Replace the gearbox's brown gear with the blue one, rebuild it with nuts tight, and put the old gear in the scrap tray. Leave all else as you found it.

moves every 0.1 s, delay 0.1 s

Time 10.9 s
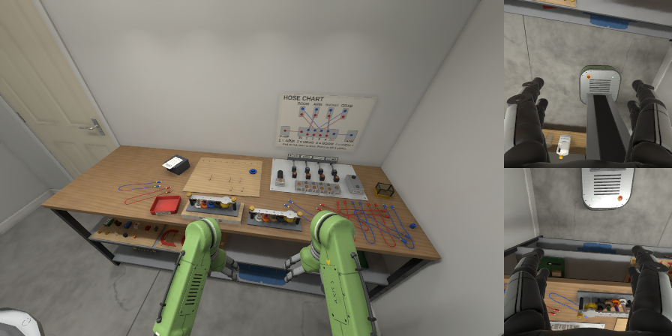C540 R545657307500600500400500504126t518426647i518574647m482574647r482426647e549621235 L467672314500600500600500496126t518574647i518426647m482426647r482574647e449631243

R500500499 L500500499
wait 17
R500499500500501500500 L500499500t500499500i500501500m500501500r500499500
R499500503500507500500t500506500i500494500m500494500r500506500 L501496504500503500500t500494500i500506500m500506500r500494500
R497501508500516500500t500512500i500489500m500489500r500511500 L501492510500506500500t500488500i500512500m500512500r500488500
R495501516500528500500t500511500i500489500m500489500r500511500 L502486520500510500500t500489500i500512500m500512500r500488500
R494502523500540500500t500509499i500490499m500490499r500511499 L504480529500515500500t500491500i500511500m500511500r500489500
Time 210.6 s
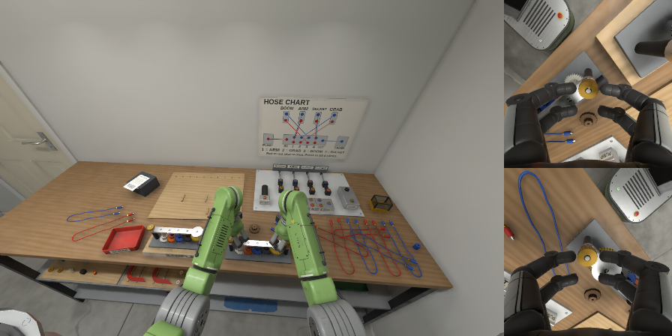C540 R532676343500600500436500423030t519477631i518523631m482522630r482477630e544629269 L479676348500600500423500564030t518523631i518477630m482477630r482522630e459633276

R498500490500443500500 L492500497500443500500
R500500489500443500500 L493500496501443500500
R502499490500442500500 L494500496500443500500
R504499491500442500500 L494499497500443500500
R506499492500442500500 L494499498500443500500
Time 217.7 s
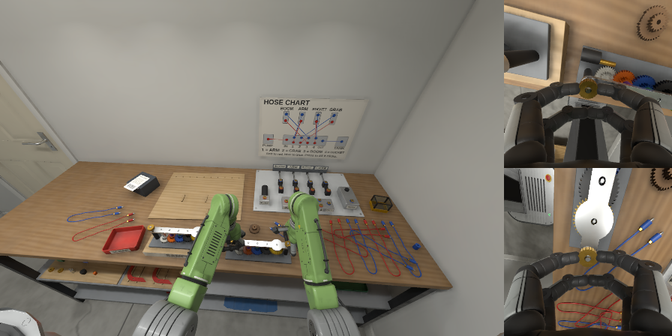C540 R540676341500600500490500599018t518484631i518517630m482506627r482494627e546641269 L477676340500600500599500510017t518517631i518483630m482494626r482505627e456621266

R500499495500524500500 L495499500501524500500
R500499496500525500500 L495499500501524500500
R499499496501525500500 L495499500500524500500
R499499496501525500500 L496499501500525500500
R499499496500525500500 L496499501500525500500
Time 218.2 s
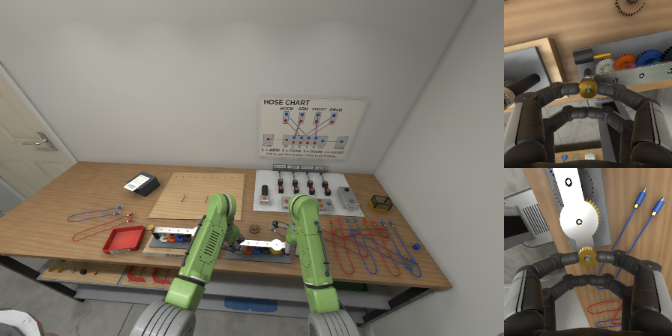C540 R540676339500600500533500594018t517484631i518517630m482506627r482494627e546642267 L475676341500600500595500468018t518517631i518483630m482494627r482506627e455619266

R499499497500519500500 L496499501500519500500
Re500490496 Le500513501
Le500513501
hold
hold
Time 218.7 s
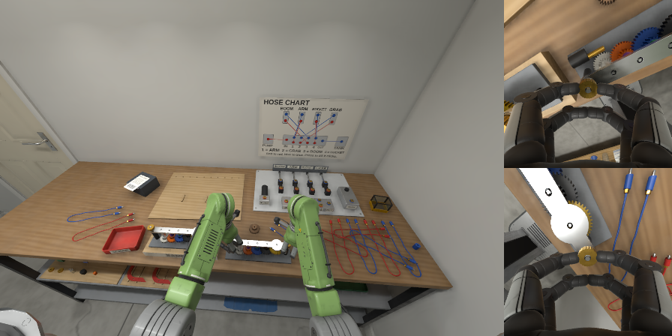C540 R539676338500600500555500584018t517483631i518517630m482506627r482494627e546639266 L474676341500600500584500445018t518517631i518482630m482494627r482506627e455620267

Ri499476486m500485489r500515489 Lt500483489i499523486
Rt501509495i500487494m500492495r500508495 Lt500491496i500512495m500507496r500493496
R500499499500502500500t500499500i500499500m500499500r500501500 Lt500501500i500501500m500501500r500499500
Ri500501500m500501500r500499500 Li500499500m500499500r500501500
Rt500499500m500502500r500498500 Lt500501500i500499500m500498500r500502500
Rt500499500i500501500m500503500r500497500 Lt500501499i500498499m500498499r500502499
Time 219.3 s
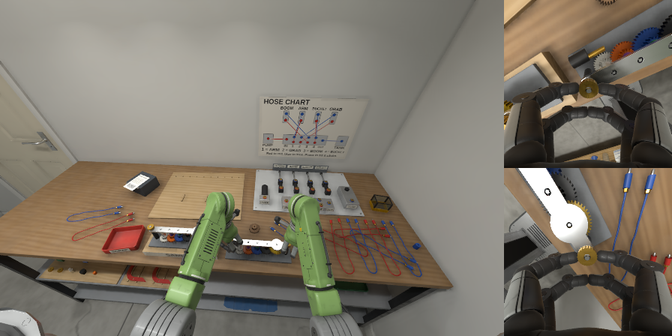C540 R539675338500600500555500583022t517481632i518519631m482507628r482493628e546639266 L474675341500600500583500445022t518519632i518481631m482493627r482507628e455620267

Rt500497499i500502499m500503500r500497500 Lt500502499i500497500m500497500r500503500
Rt500492499i500509500m500514502r500487502 Lt500507499i500491499m500487502r500513502
Rt500488500i500512499m500516502r500484502 Lt500511499i500490500m500483503r500517503
Rt501494500i500507500m500514502r500486502 Lt500507500i500494500
Rt501500500i500501500m500508501 Lt500501500i500499500m500491502r500509501
Ri500497500r500496501 Lt500497500i500502500
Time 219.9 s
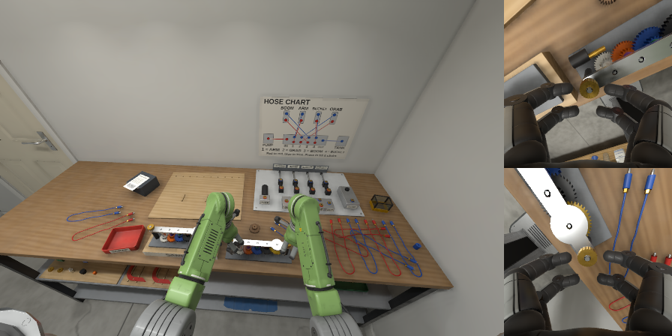C540 R539675338500600500556500583043t517470631i518529631m482522630r482478630e546639266 L474675341500600500583500445042t518530631i518472631m482478629r482522630e455620267

hold
L500499499
hold
R500495499 L500495499
R500489499 L500488499
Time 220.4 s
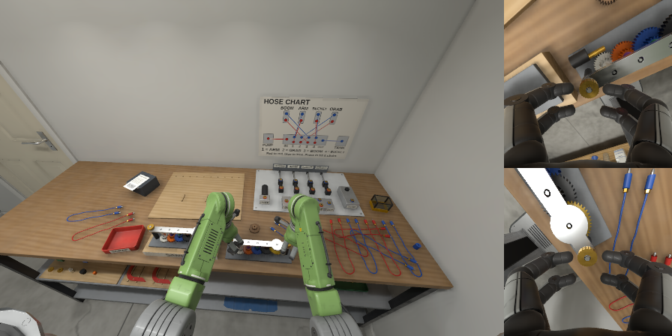C540 R539675338500600500556500583038t518473631i518526631m482526630r482474631e546639265 L474675341500600500583500445037t518527631i518473631m482474631r482526630e455620267

R500480498 L501477499
R501471497 L501467499
R506471490 L508472505499489501500e506496516
R513481479500499500500 L518486515497470502500
R515491478 L527500524495456501500
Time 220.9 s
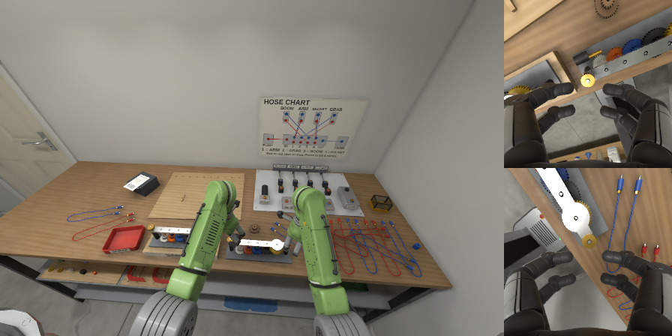C540 R542664335500600501556499583038t518473631i518526631m482526630r482474631e547630265 L477663343500600499590500456037t518527631i518473631m482474631r482526630e457617270

R512498483 L531511528494449500500
R507501491e502494490 L532517529494447499500e516502540
R502501496e501495496 L530520527494446498500
L528523525495445497500
L527525524496445495500
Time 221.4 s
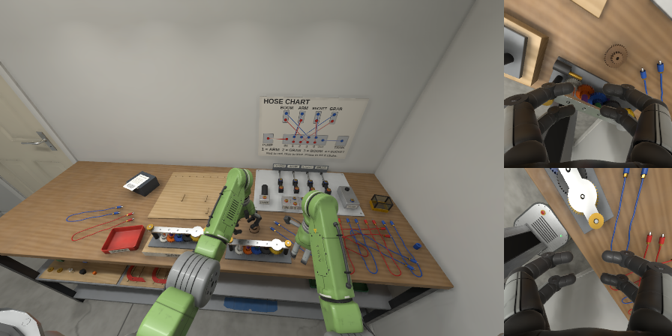C540 R545661329500600501555500583038t518473631i518526631m482526630r482474631e547625256 L493670358506599487587501549037t518527631i518473631m482474631r482526630e465616291

L526523523498448494500
L524524520499452494500e503508508
L519519516500461495500
L513513510501473496500
L506508504501486497500
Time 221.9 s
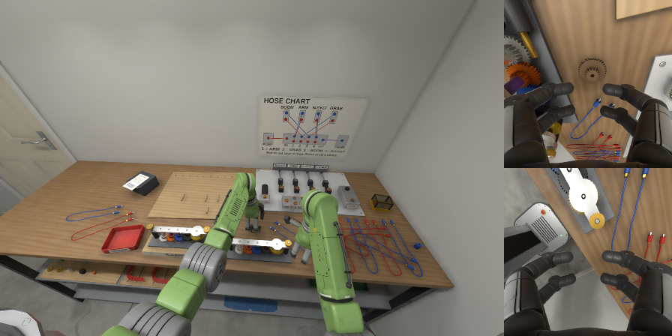C540 R545661329500600500555500583038t518473631i518526631m482526630r482474631e548625256 L506682369522597494520501598037t518527631i518473631m482474631r482526630e468623299

L502503501501495498500
hold
L499500499501500500500
L499499499
Lt500499500m500501500
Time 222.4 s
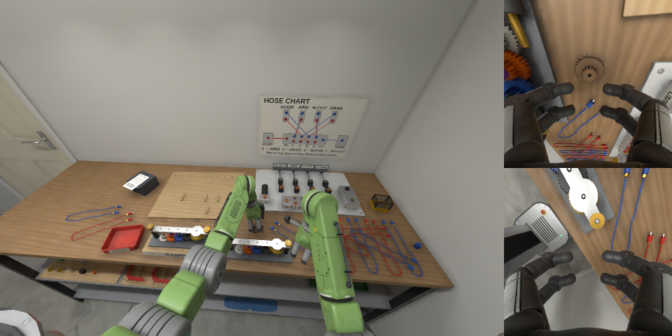C540 R545661329500600500555500583038t518473631i518526631m482526630r482474631e548625256 L507683370524597497512500599037t518527631i518473631m482474631r482526630e468624299

L499502499i500501500r500499501
L499507499
L499512500
L499517501
L499516500
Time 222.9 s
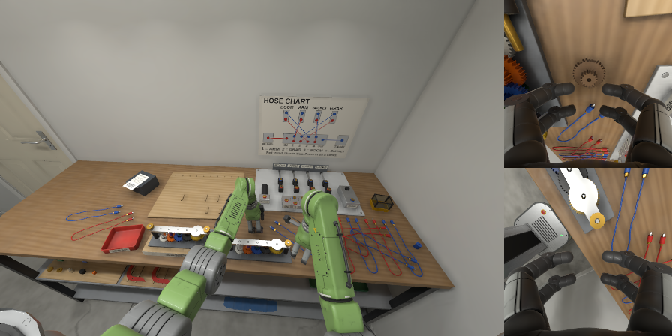C540 R545661329500600500555500583038t518473631i518526631m482526630r482474631e548625256 L507687371524597497513500599035t518526631i518474631m482475631r482525631e468625299

L500511499
L500505499
hold
hold
hold
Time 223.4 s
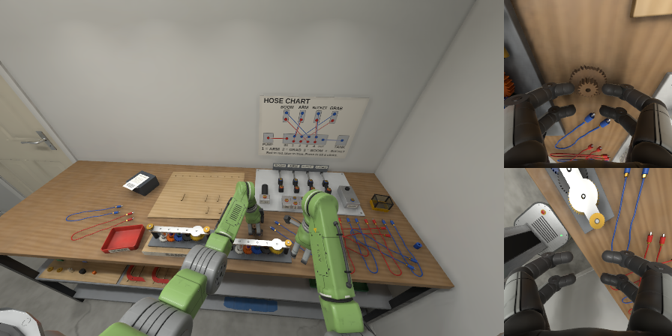C540 R545661329500600500555500583038t518473631i518526631m482526630r482474631e548625256 L507692371524597497513500599035t518526631i518474631m482475631r482525631e468626299

Lr500499500
Lt500494500i500506500m500506500r500493500
Lt500489500i500512500m500512500r500488500
Lt500489500i500512500m500512500r500488500
Lt500492500i500505500m500505500r500494500
Lt500505499r500499499
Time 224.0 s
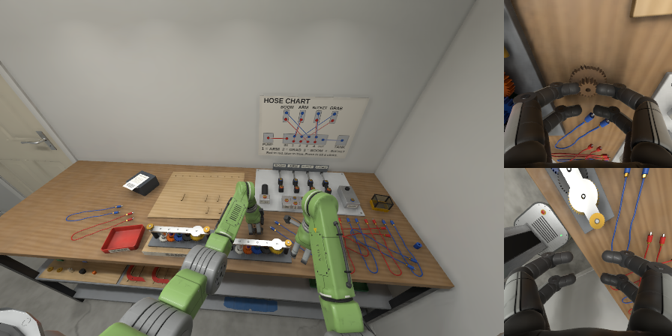C540 R545661329500600500555500583038t518473631i518526631m482526630r482474631e548625256 L507692371524597497512500599018t518517631i518482632m482485631r482514631e468626299

Lt500503498i500505497m500502498r500498498
Lt500501497i500509495m500506496r500495496
Lt500496497m500507496r500493496
hold
Lt500493498i500507498m500505499r500494499
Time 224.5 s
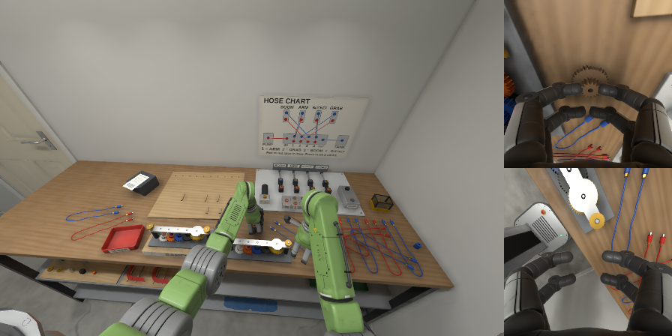C540 R545661329500600500555500583038t518473631i518526631m482526630r482474631e548625256 L507692371524597497512500599018t518520630i518486629m482491627r482509627e468626299

Li500508498
Lt500493498m500504500
Li500510496r500497499
L499495499
L499488499
